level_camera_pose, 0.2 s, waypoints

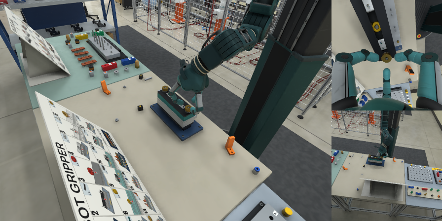R 98 427 485, 0 100 1, 98 0 -20, 40, tips 0 -28 136, 24 14 136, -24 14 136. Base. Camera 551, 2 68 73, 100 -4 0
R524607371500600501598500480040t500500500i500500500m500500500 B500500500

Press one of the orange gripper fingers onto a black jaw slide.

R525611371500600501599500484040
